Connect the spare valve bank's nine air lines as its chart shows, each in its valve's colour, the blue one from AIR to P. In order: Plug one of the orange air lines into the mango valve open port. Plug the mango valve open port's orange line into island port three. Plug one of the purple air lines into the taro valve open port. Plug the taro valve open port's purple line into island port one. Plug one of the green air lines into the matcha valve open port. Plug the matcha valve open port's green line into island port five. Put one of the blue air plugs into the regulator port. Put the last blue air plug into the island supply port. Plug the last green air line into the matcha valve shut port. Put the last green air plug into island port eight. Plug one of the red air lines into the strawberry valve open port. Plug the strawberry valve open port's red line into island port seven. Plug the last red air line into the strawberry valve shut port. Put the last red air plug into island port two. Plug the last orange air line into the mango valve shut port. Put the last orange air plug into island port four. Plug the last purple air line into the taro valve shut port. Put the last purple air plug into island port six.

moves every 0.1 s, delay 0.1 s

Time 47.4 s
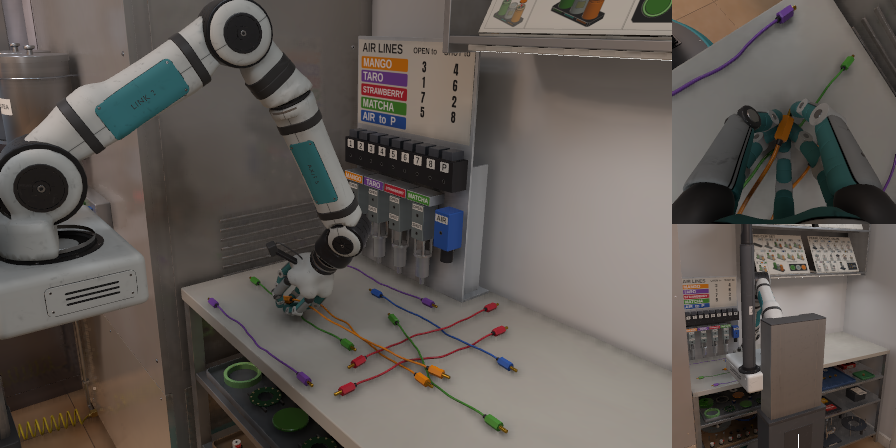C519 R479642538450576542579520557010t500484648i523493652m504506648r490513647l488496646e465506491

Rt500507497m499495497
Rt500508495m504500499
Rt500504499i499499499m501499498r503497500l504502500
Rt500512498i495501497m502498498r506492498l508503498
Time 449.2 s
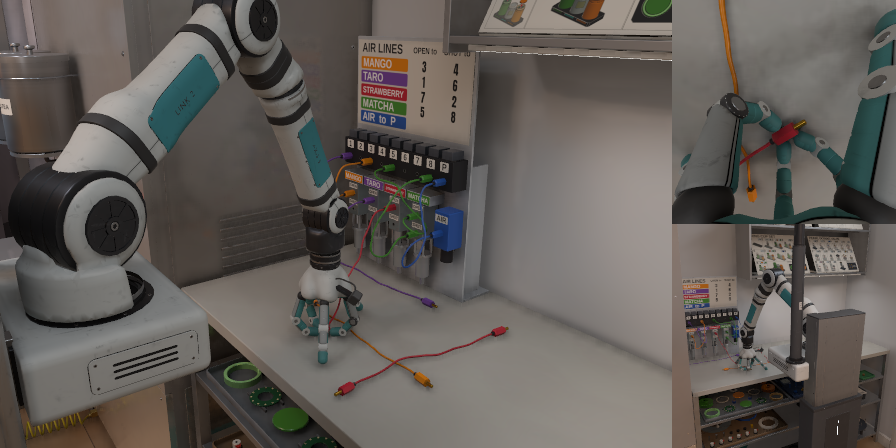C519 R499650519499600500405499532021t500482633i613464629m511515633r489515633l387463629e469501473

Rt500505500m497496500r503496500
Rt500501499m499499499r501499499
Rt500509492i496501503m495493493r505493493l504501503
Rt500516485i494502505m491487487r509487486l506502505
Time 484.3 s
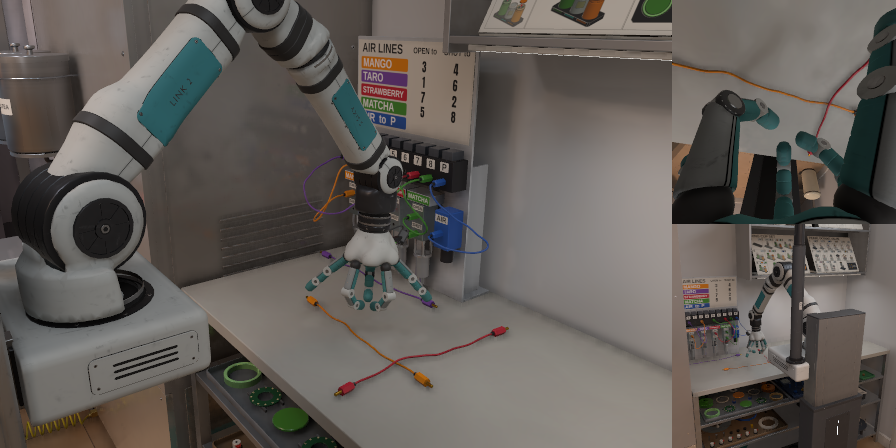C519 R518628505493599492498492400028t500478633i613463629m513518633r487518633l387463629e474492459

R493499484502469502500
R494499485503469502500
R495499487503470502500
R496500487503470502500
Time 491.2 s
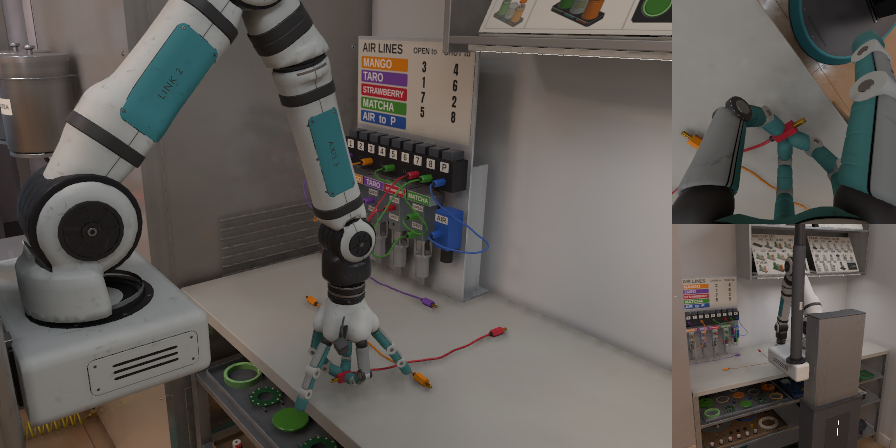C519 R508643467499600500449499586011t500487632i600467639m507511633r493512633l400468640e477486445

Rt500516486i494502503m491486486r509486486l502500501
Ri495501502l506502503
Ri492502503l508503504
Ri481506507l518506509
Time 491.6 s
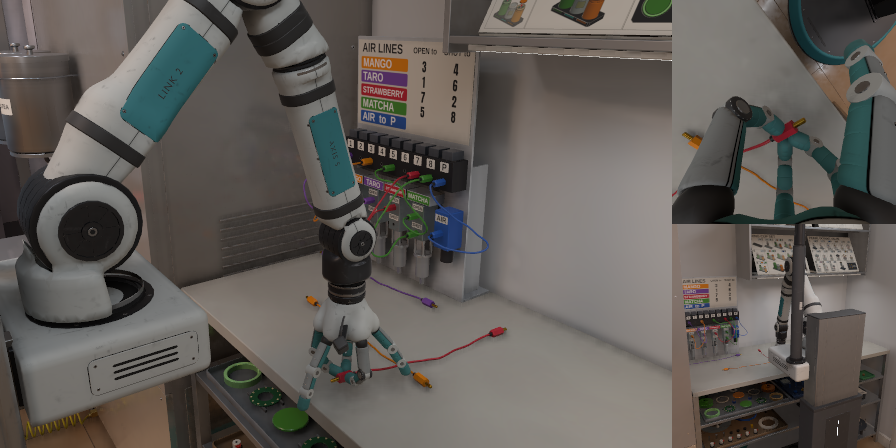C519 R508643467499600500449500586011t500487632i592470643m507511633r493512633l404469642e477486445

Ri481506507r509485486l519506508
Ri481506505l519506507
Ri481506504l519506505
Ri484505502l520506504
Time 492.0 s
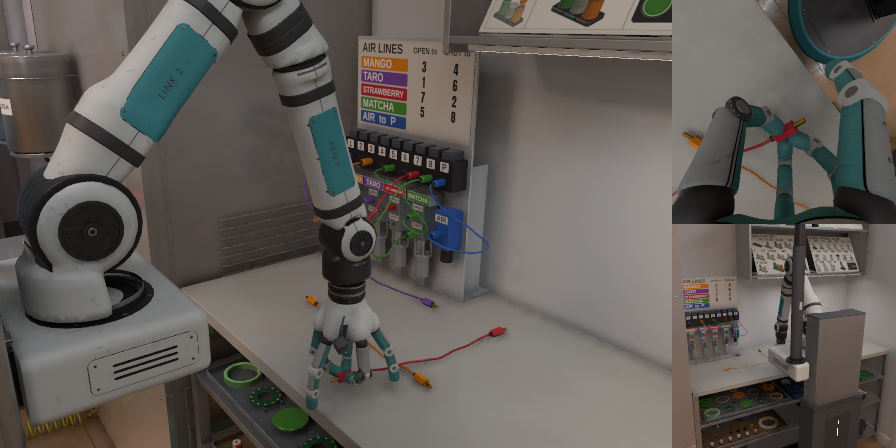C519 R508643467499600500449500586011t500487632i573476650m507511633r493512633l423475650e477486445

Ri487504501l520506502
Ri491503499l520506501
Ri493503499m491485485l519507499
Rt500512490i494502498l519507498
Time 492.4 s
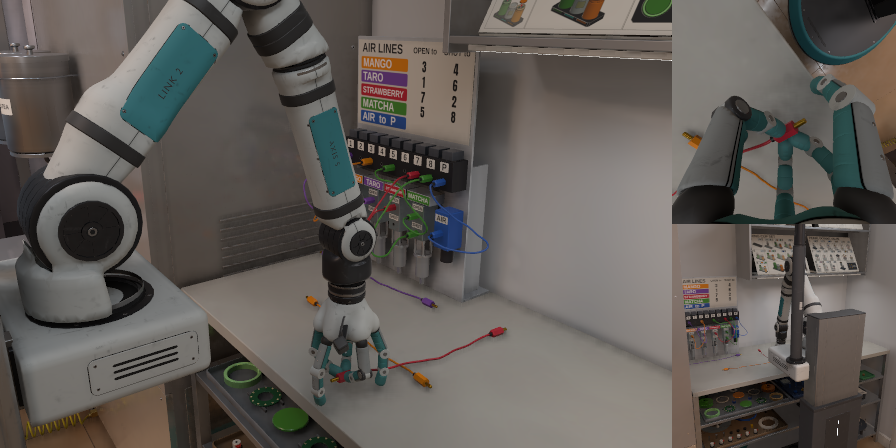C519 R508643467499600500449500586010t500490630i556482652m507512634r493512634l447482654e477486445

hold
hold
Ri494502498r495506499l514504495
Ri494502498l513504498
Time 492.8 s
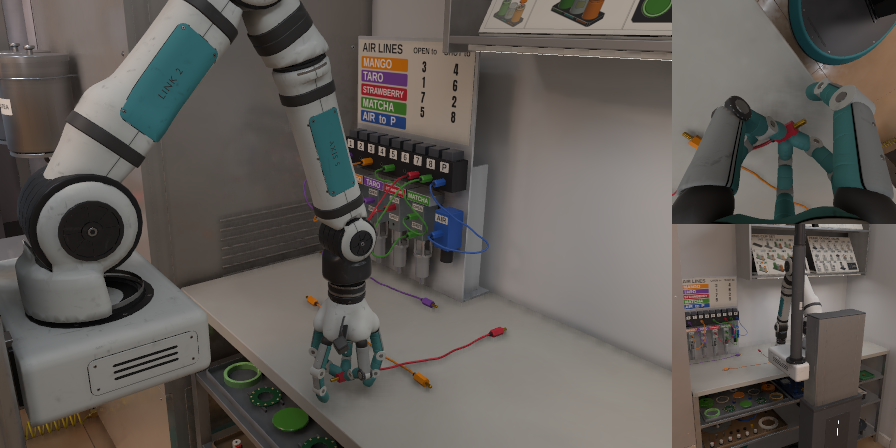C519 R508643467499600500449500586009t500490629i550484650m507512634r493512633l465489652e477486445

Ri494502497r489511508l511503499
R500499499501500500500m493483485r489511508l510503499
Rt500509492r496505505l512504497
Rr500502503
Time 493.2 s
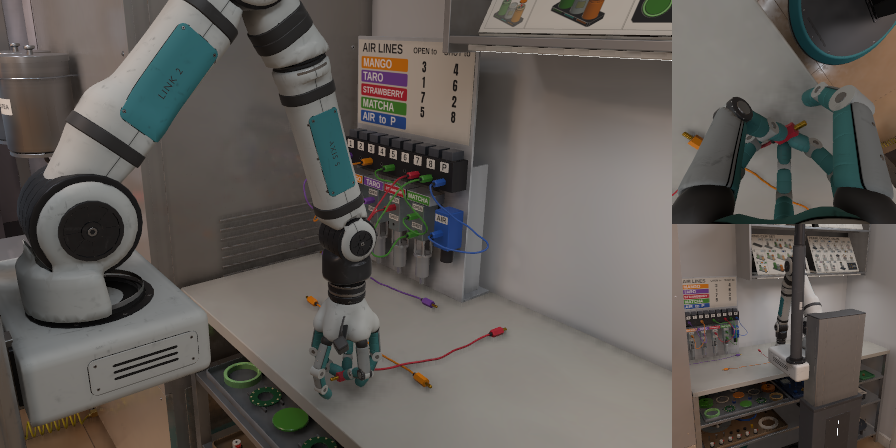C519 R508643467499600500449499586018t500492628i543486647m505513634r484522639l479493650e477486445

Rr502499502l506502498
hold
Rl505502498
Rl508503496
Rl510504494
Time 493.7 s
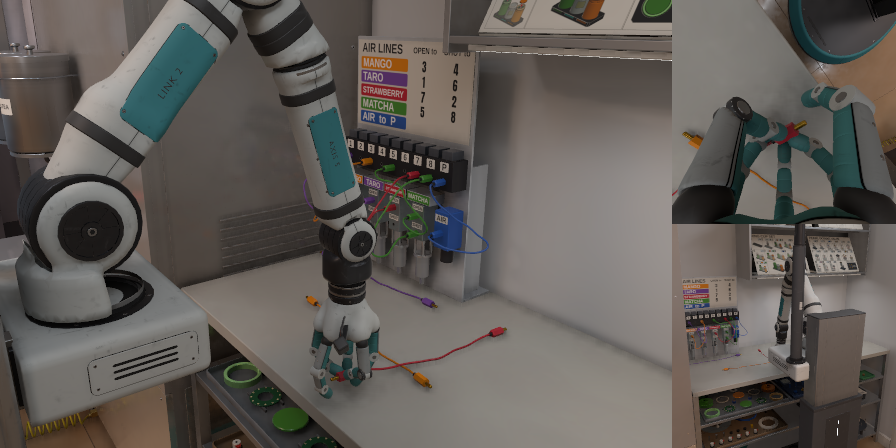C519 R509643467499600501449499586018t500492628i542486646m505513634r484523642l486495648e477486445

Rl512504493
Rr504493501l512504493
Rl513504492
Rr504493501l514505491
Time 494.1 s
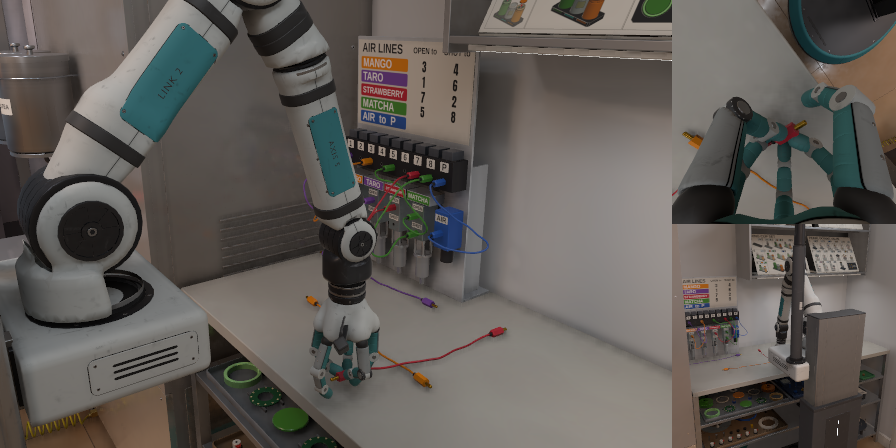C519 R509643467499600501449499586016t500492628i542486646m505513634r485520643l487496647e477486445

Rr505493501l516505491
Rr505493500
Rr503496501
hold
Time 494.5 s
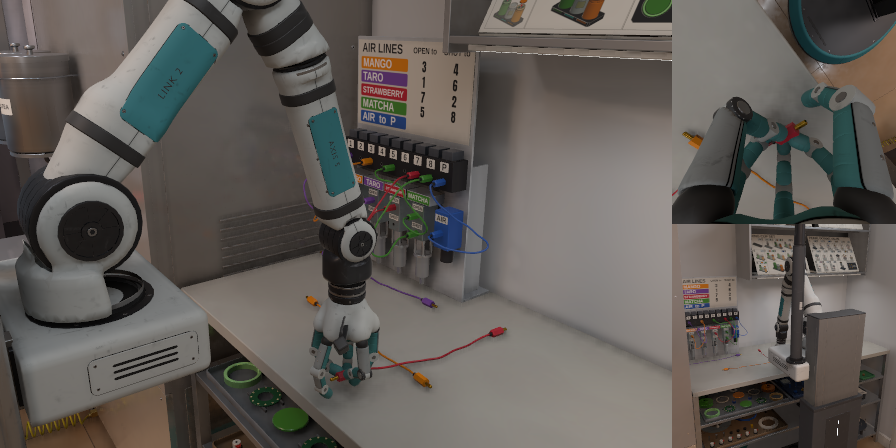C519 R509643467499600501449499586010t500492628i542486646m506513634r490513644l488496647e477486445

hold
Rr500500502l501500499
hold
Rl502501498
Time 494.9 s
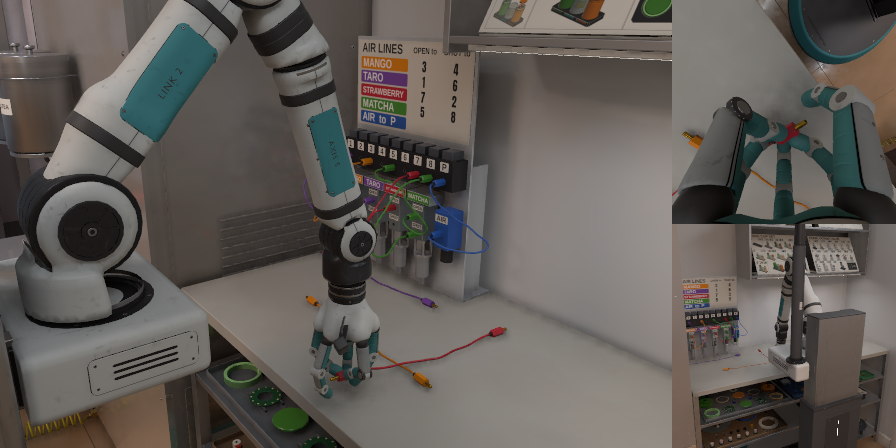C519 R509643467499600501449499586010t500492628i542486646m506513634r491513647l486496648e477486445

Rl505501497
Rl507502496
Rt500497500m500498497l509503495
Rt500488510m507507501l510503495
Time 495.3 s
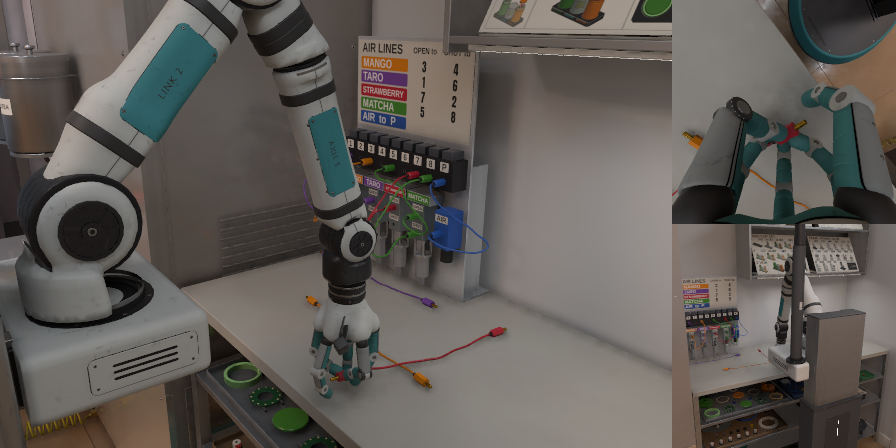C519 R509643467499600501449499586010t500492628i542486646m506513634r491513647l487496647e477486445

Rt500484514m512511508l512504494
Rt500486513m513511508l510503495
Rt500494507m507508506l501500500
Rt500502501m500502503l494498503
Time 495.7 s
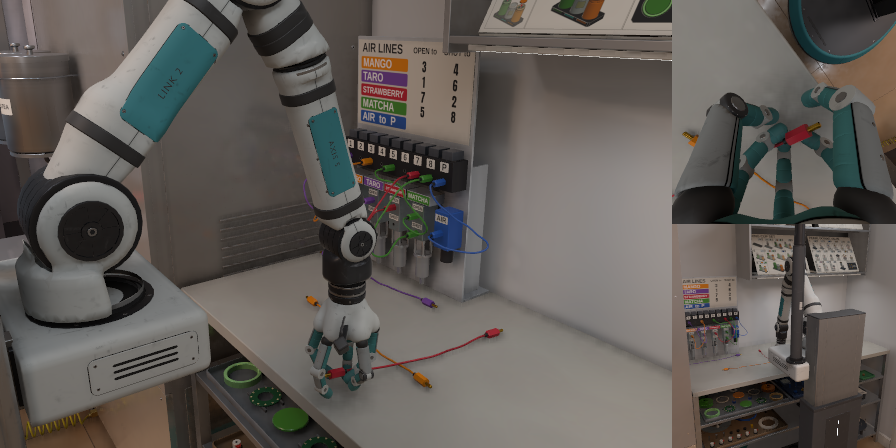C519 R509643467499600501449499586031t500476642i542486646m518524640r491513647l497499642e477486445

Rt500506498m497499501l492498504
Rt500503499m497497502l493498503
Rt500498502m497496502l496499502
Rt500496503m498496502
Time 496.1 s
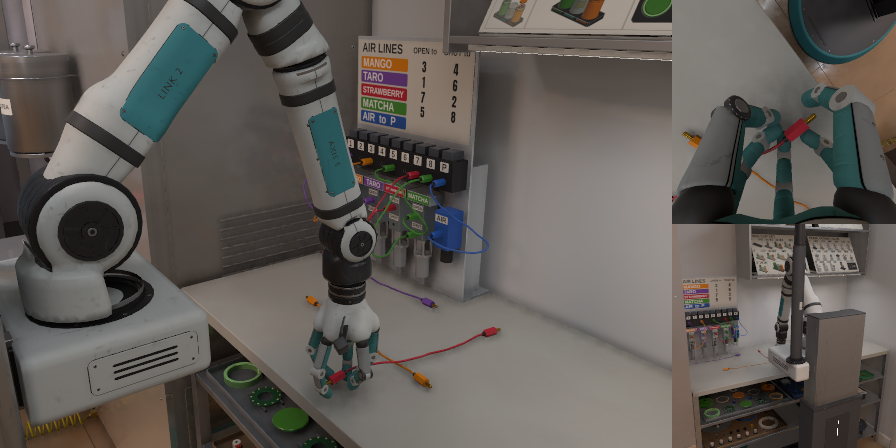C519 R509643467499600501449499586027t500480642i542486646m516524643r491513647l490497646e477486445

Rt500496503m499497502
Rt500497502m499498502
Rt500498502
hold
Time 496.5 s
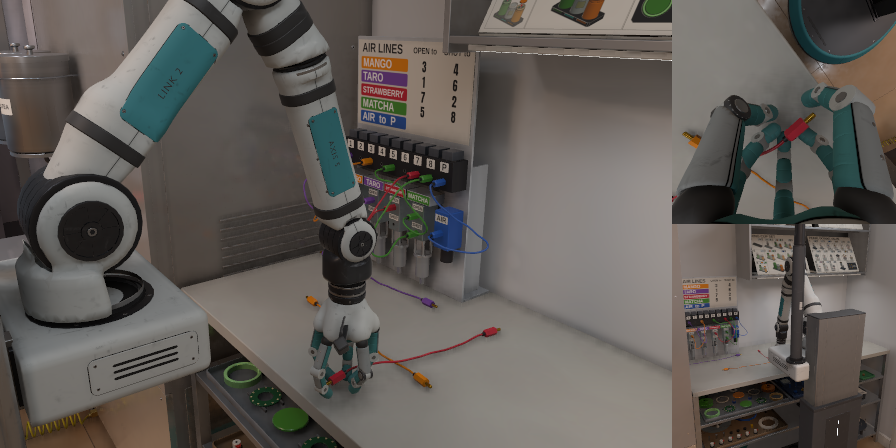C519 R509643467499600501449499586028t500475645i542486646m515521646r491513647l489496646e477486445

Rt500499501
hold
R499500499499500501500
R500499500497500503500
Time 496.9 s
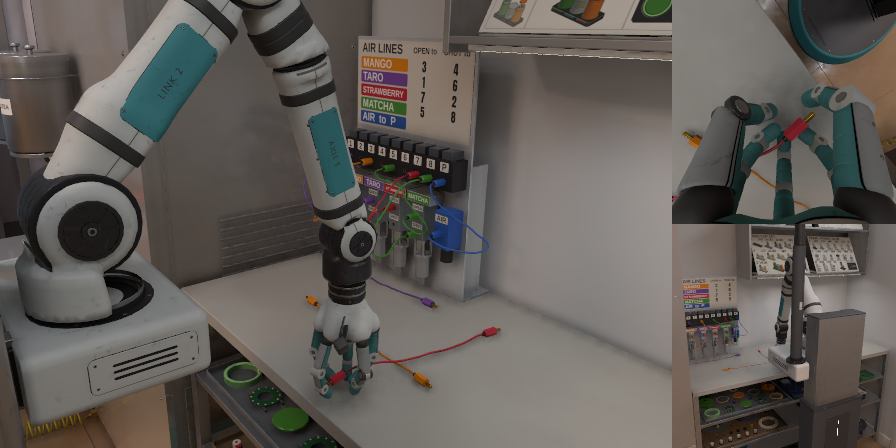C519 R508643467499600501449499586029t500474647i542486646m514520646r491513647l489496646e477486445

R501499500494500506500
R501499500490500509500
R501499501488500510500
R501499501488500510500
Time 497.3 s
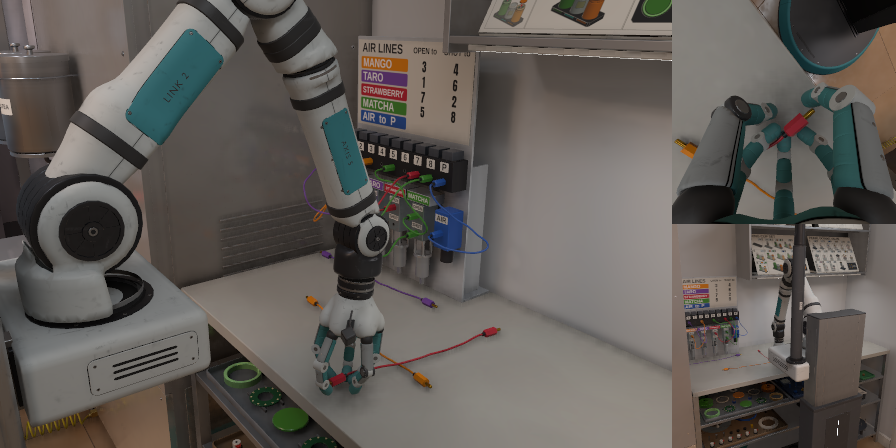C519 R509643468489599489449504586029t500474647i543486646m514520646r491513647l489496646e479488448

R501499500487500511500
R501499500487500511500
R501499501488500511500
R501500501488500511500
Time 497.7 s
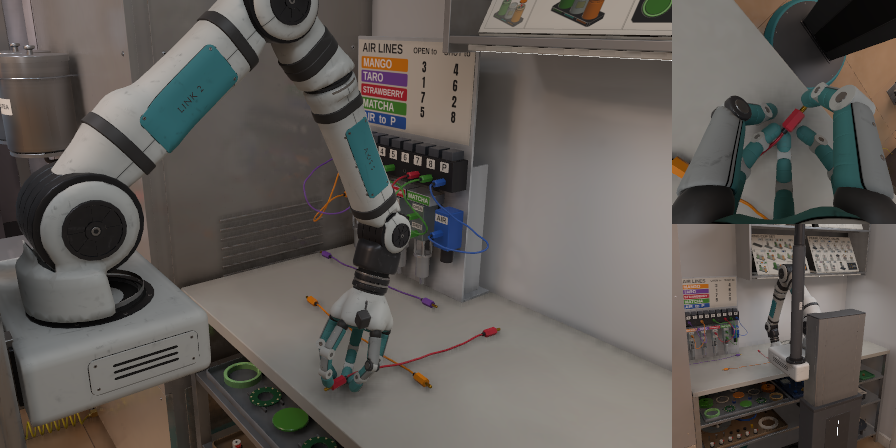C519 R509642468471591469448513584029t500474647i543486646m514520646r491513647l489496646e485498455

R501500501488500511500
R501500500489500510500
R501500500491500508500
R501500500494500506500
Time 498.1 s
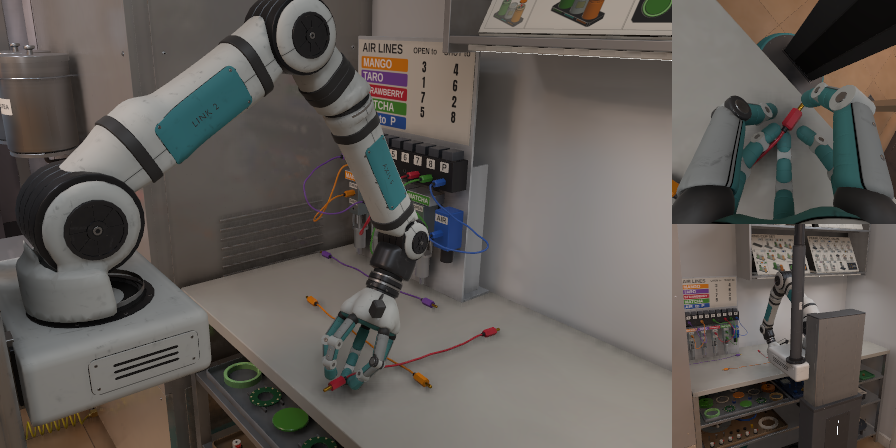C519 R509642468460580456446518582029t500474647i543486646m514520646r491513647l489496646e489506460

R500500499496500504500
hold
hold
R500499499500500500500
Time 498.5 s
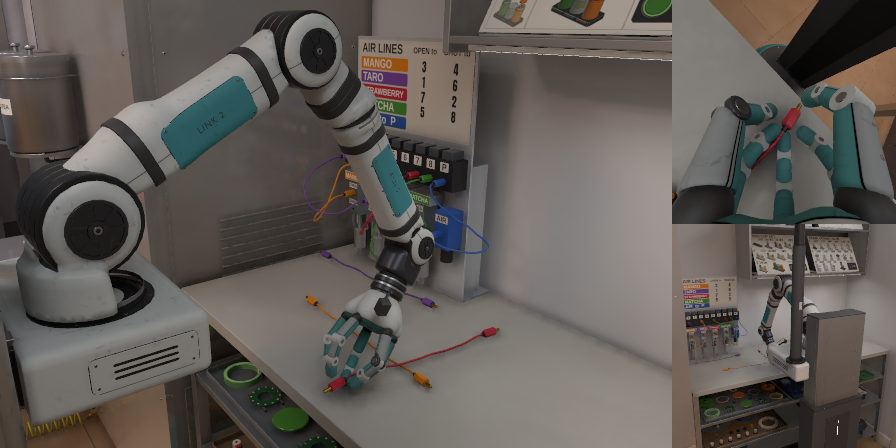C519 R509642468456576452445520581029t500474647i543486646m514520646r491513647l489496646e491511462

hold
hold
hold
Rt500512500i492503502m495493500
hold
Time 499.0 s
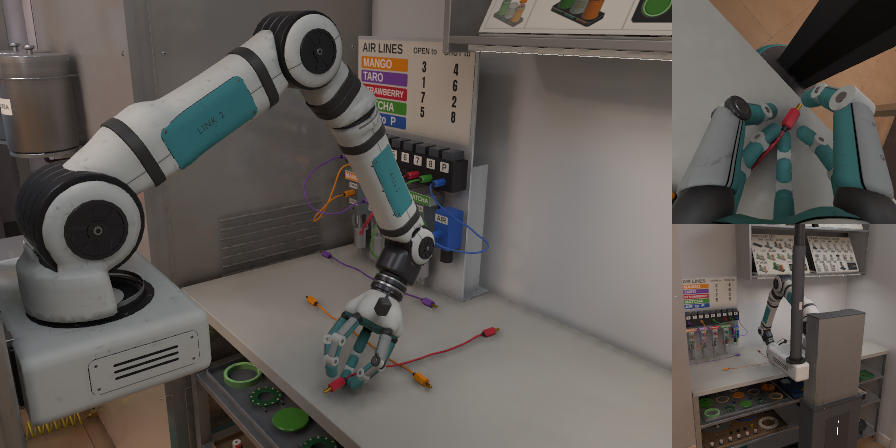C519 R509642468456575451445520581029t500474647i543486646m514520646r491513647l489496646e491511462

Ri492502502m495493500
Ri492502502m495493500
Ri492502501m495493500
Ri492503501m495493499
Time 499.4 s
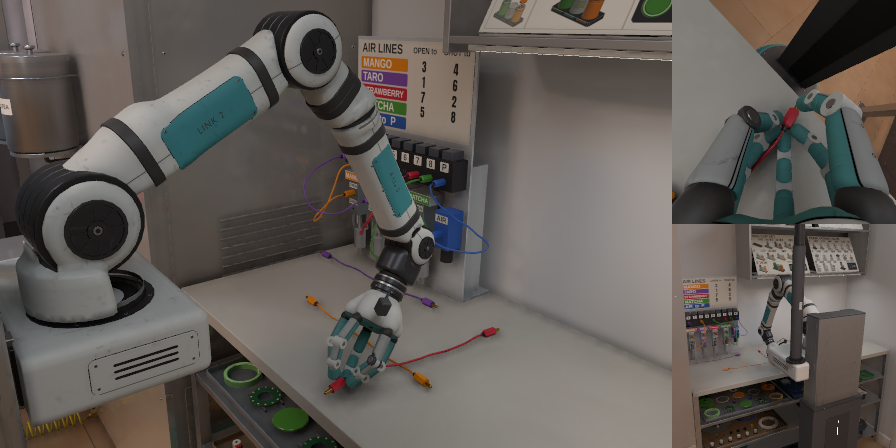C519 R509642468456576452445520581015t500486647i534489649m509513647r491513647l488496647e491511462

Ri492503501m496493499
Ri492503500m497494499l501500500
Ri490503498
Ri488504497m497497498l502501499
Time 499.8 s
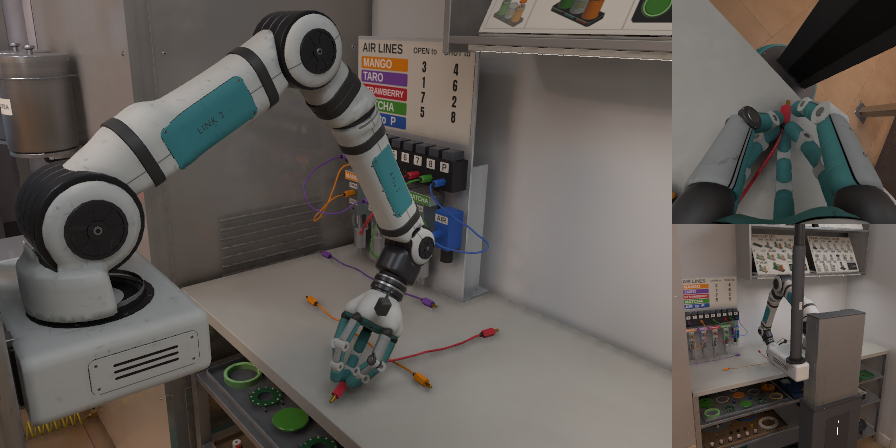C519 R509642468456576452445520581009t500486647i524492651m505506647r491513647l488496647e491511462

Ri488504497m498499498l503502498
Ri488504496m501504500l505503497
Ri489503496m503508501l505504496
Rt500506500i492503496m501502499r505493499l502502498
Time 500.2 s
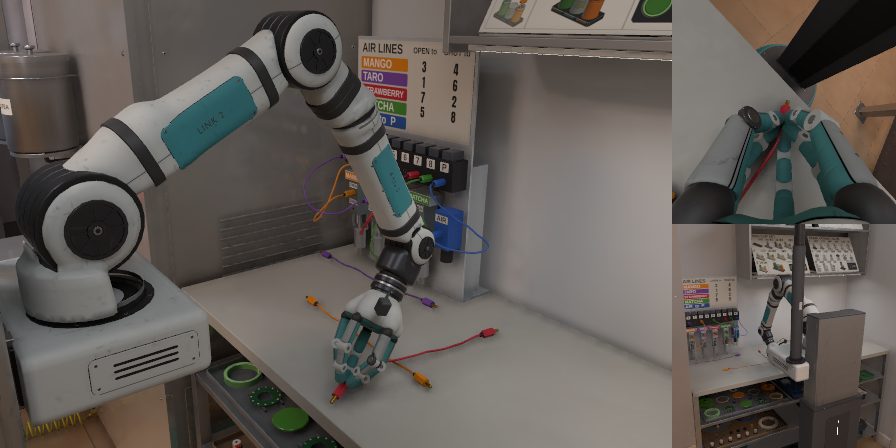C519 R509642468456576452445520581009t500486647i512496648m504506647r491513647l488496647e491511462

Rm498496497r506492498l511503495
Rm497494497r506491497l510502497
Rm498494497l508502497
Rm498494497r504493496l505502498
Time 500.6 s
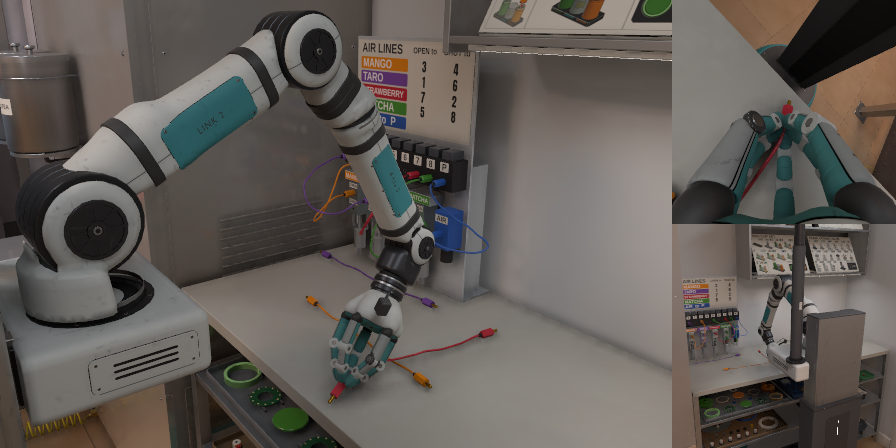C519 R509642468456576452445520581007t500488648i509498646m505509646r494510648l492497646e491511462

Rl504502498
hold
hold
hold
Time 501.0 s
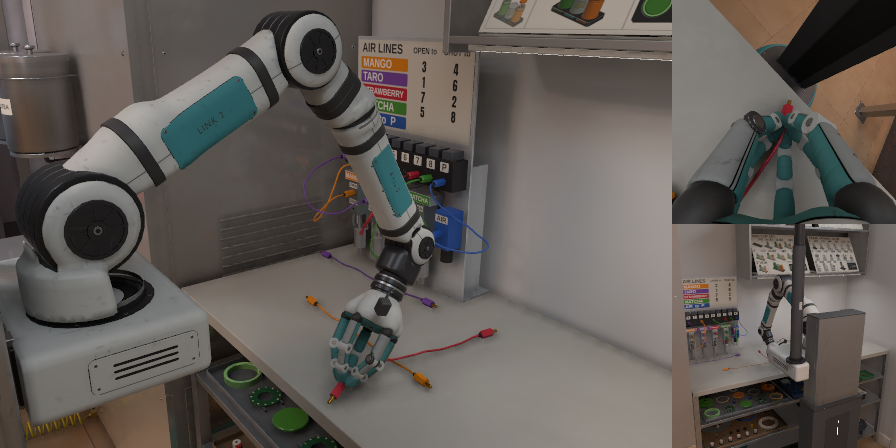C519 R509642468456576452445520581007t500488648i509497647m505509646r494510648l492497646e491511462

hold
hold
hold
hold
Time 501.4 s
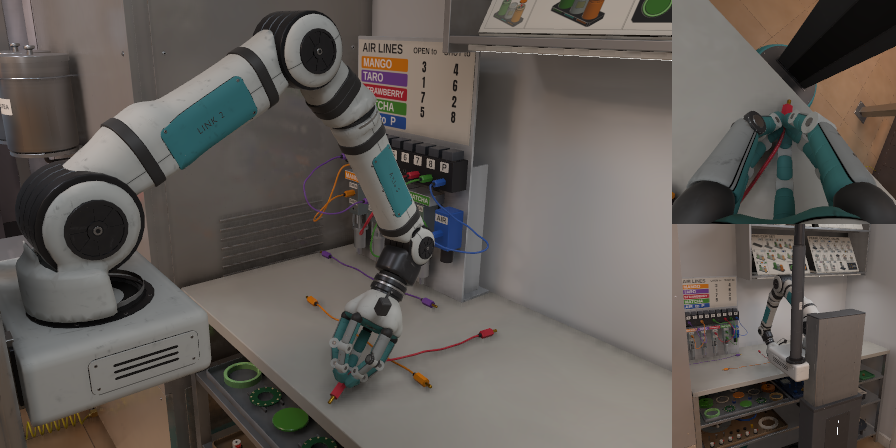C519 R509642468456576452445520581007t500488648i509497647m505509646r494510648l492497646e491511462

hold
hold
R499494501500496500500
R497488503500491499500
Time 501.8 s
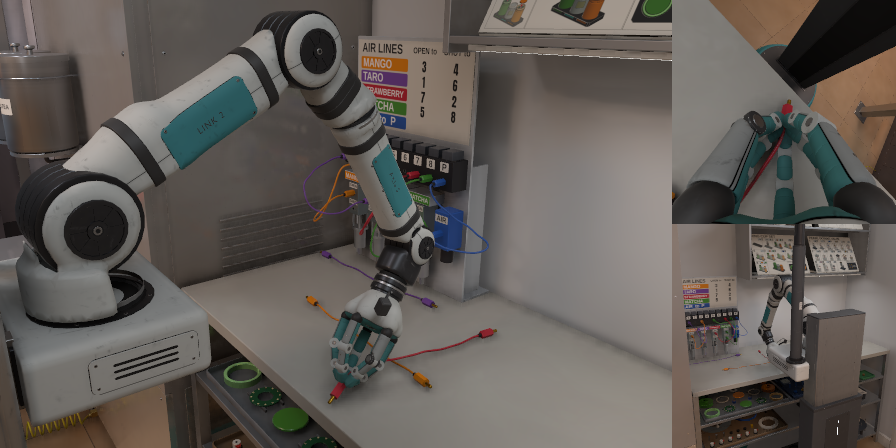C519 R509642468456575451444520581007t500488648i509497647m505509646r494510648l492497646e491511462

R494482505500487498500
R493479507501483498500
R495481509500481498500
R496485510500481498500
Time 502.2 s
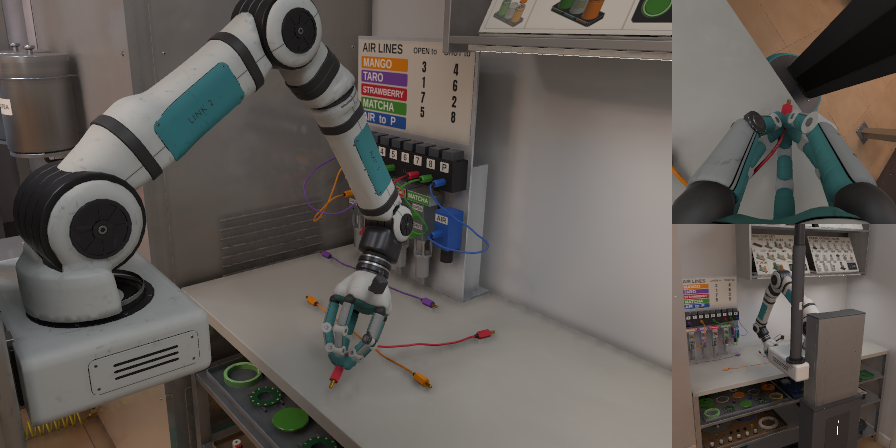C519 R507634471470577444429521567007t500488648i509497647m505509646r494510648l492497646e484505464

R496489512499482499500
R497491513499482499500
R498492513499481499500
R498493513499481499500
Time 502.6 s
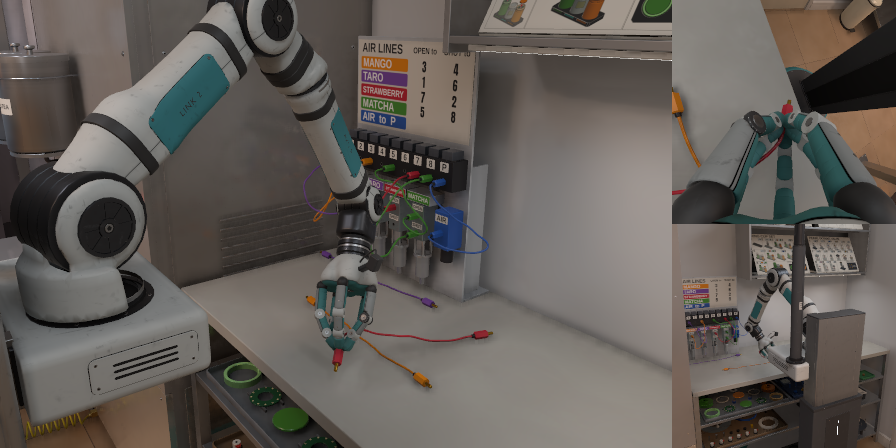C519 R507629477491576436412524540007t500488648i509497647m505509646r494510648l492497646e474500469

R498494513499482499500
R498495514498482499500
R498496514498482499500
R499496515498482499500
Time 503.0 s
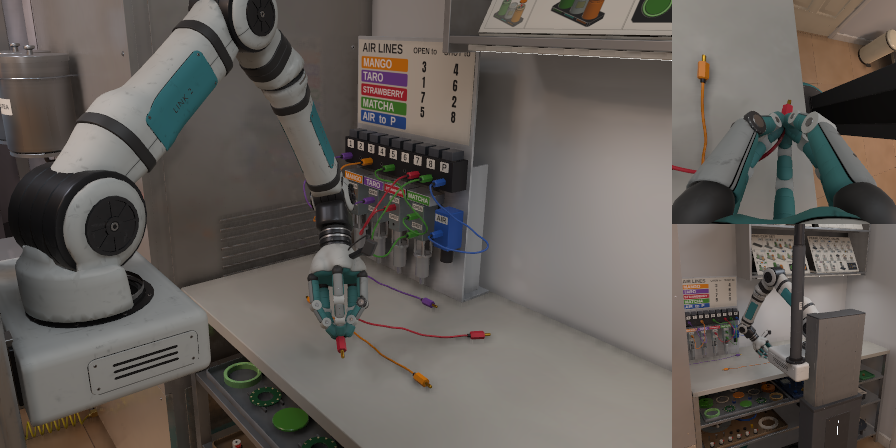C519 R506628483508575434405525517007t500488648i509497647m505509646r494510648l492497646e469499472

R499496515497481499500
R498496515497481499500
R498496515497482499500
R499496515497482499500
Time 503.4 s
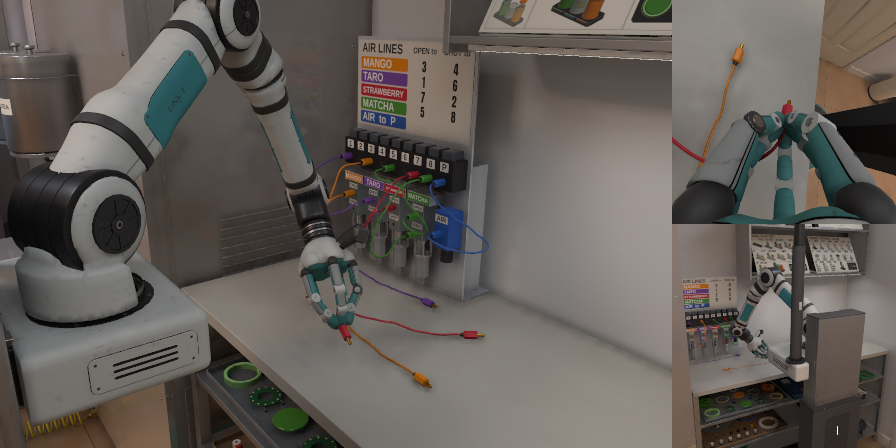C519 R506626490527572436404527489007t500488648i509497647m505509646r494510648l492497646e462499476

R499497515496482499500
R498497515496482499500
R498496516496482499500
R499496516496482499500
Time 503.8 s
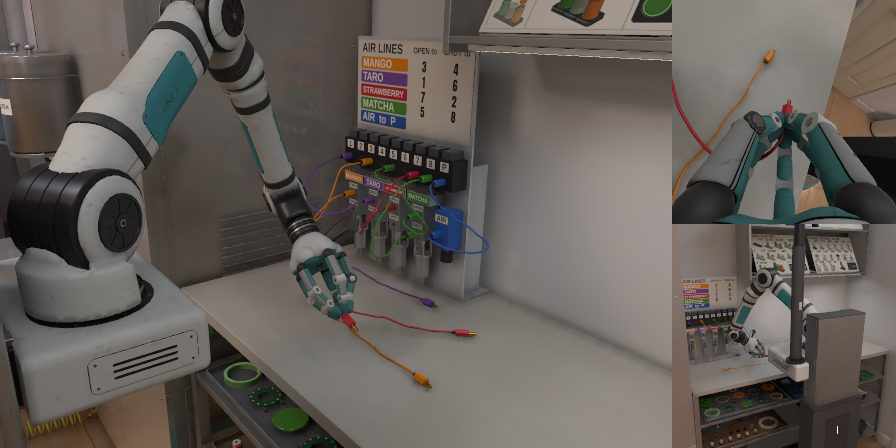C519 R506625498545567441411526462007t500488648i509497647m505509646r494510648l492497646e457500479

R499496516496482499500
R499496516495482499500
R499496516495482499500
R499496517495482499500
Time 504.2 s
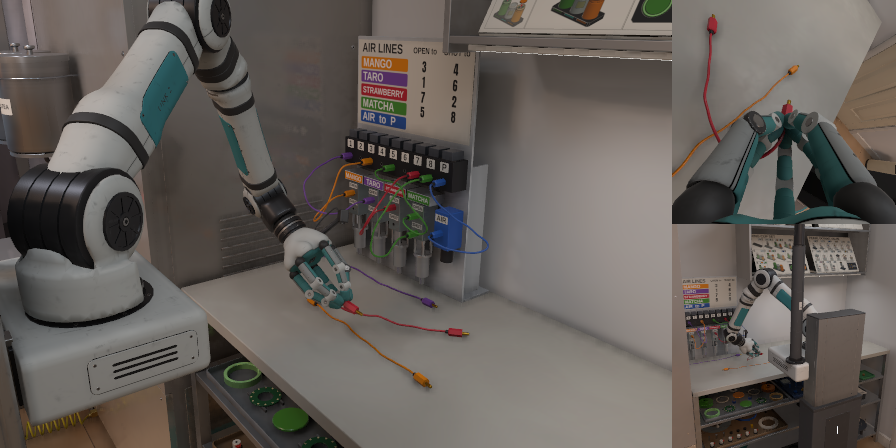C519 R506623506561563451426524437007t500488648i509497647m505509646r494510648l492497646e452500481

R499496517495482498500
R499496517494482498500
R499496518494483498500
R499496518494483498500
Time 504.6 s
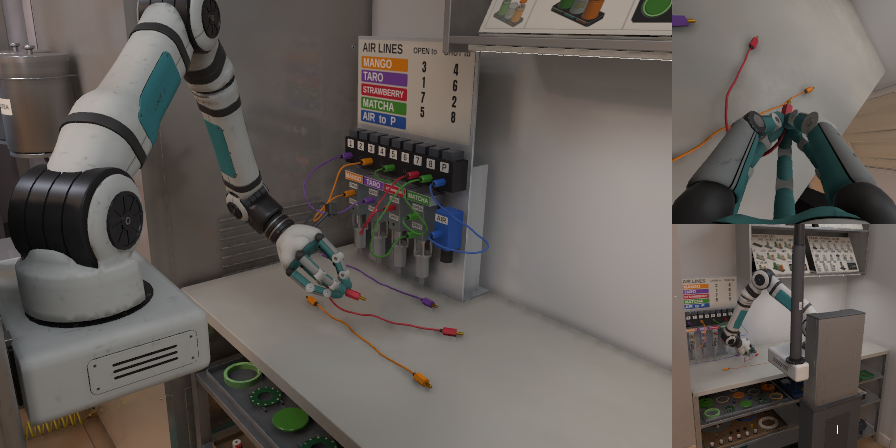C519 R506622515574557464446518418007t500488648i509497647m505509646r494510648l492497646e448500482

R499496518493483498500
R499495518493482498500
R499495519494483497500
R499495519494483497500
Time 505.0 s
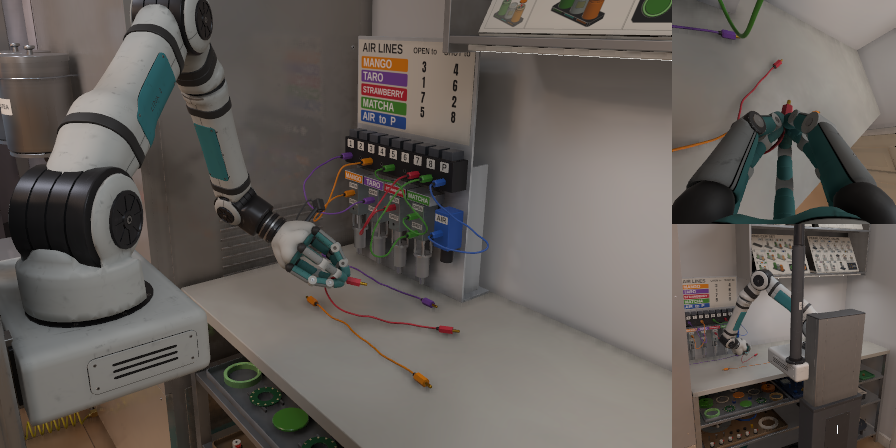C519 R506620524583552479470510405007t500488648i509497647m505509646r494510648l492497646e444501483

R499495520493483497500
R500495520493483496500
R500495520493483496500
R499495521493483496500
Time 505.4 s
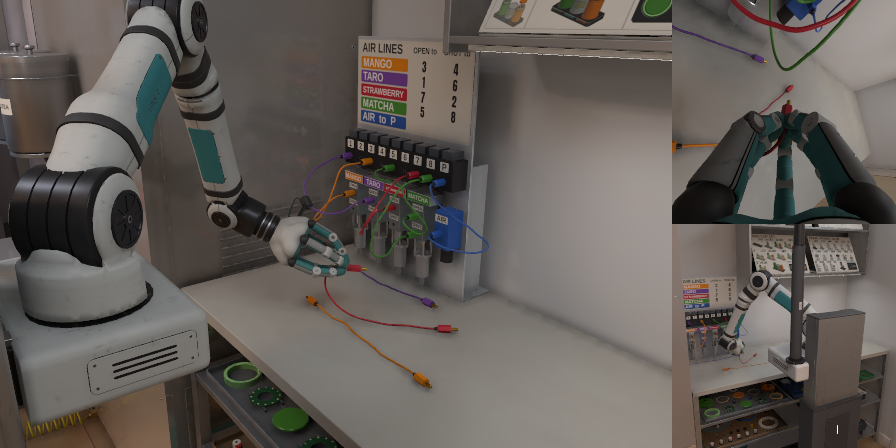C519 R506618534589546496495500400007t500488648i509497647m505509646r494510648l492497646e442502484

R499495521493483496500
R500495521492484495500
R500495522492484495500
R500495523493484495500
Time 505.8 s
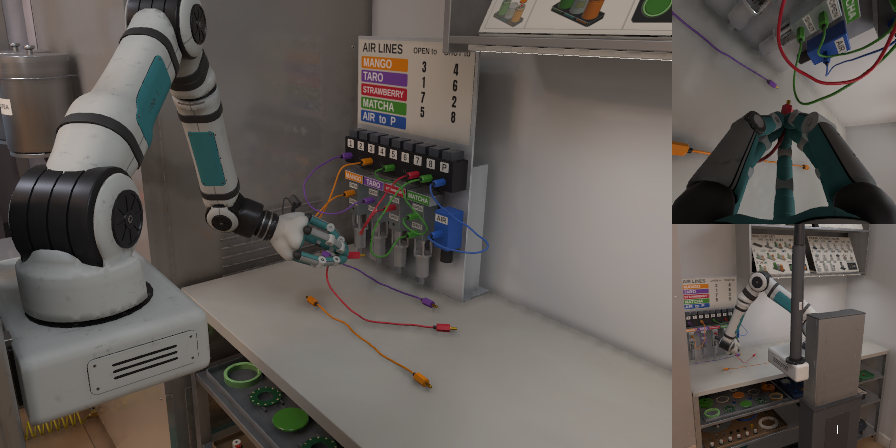C519 R506616544591540513519488403007t500488648i509497647m505509646r494510648l492497646e442503485

R501494523493484494500
R504494526493484493500
R511494532495485492500
R519495536497488492500
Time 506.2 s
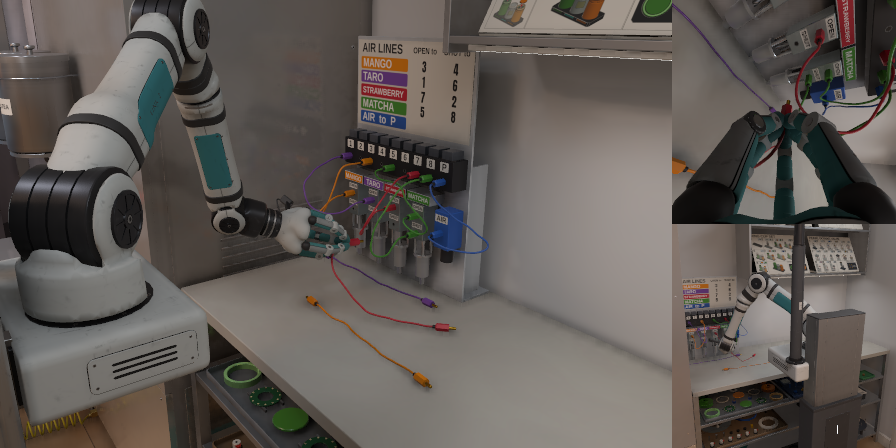C519 R508614557589534530540475412007t500488648i509497647m505509646r494510648l492497646e443504486

R526497532501495495500
R529498525504500497500
R525498518505502498500
R518499512505502499500
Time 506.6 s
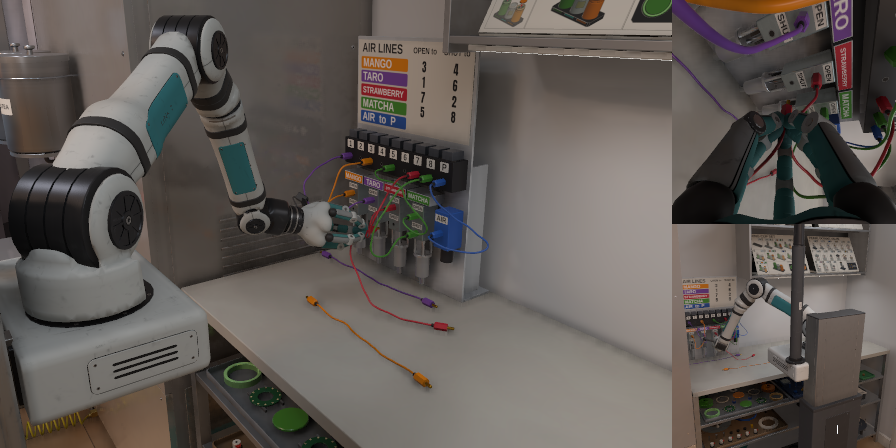C519 R519613571589527536543473414007t500488648i509497647m505509646r494510648l492497646e448512490

R510498505
hold
R500498499
hold
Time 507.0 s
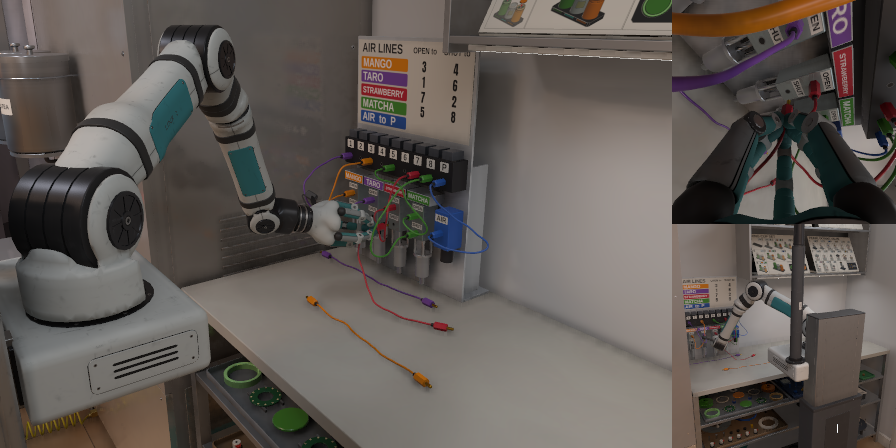C519 R523613573590525536542475412007t500488648i509497647m505508646r493510648l492497646e451516491

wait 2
R502499501
R504500503
R505500504
R504499504500500501500
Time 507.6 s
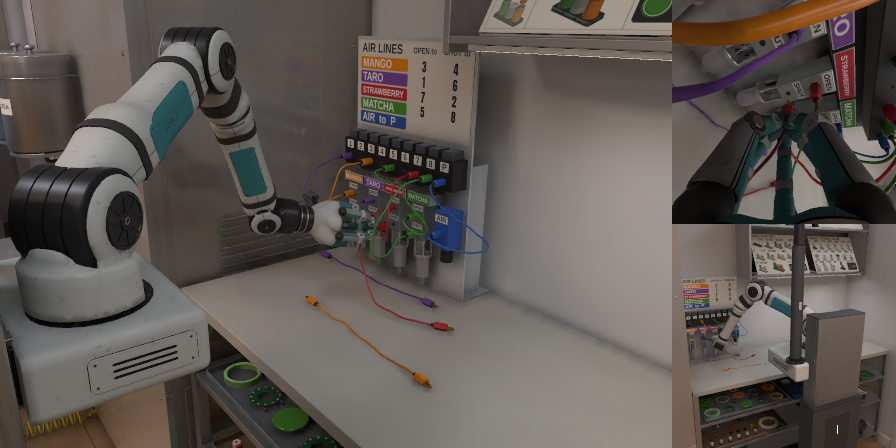C519 R523614574590525536542475412007t500488648i509497647m505508646r493510648l492497646e451517492

R504499503
R504499502
R503499501
R503499501
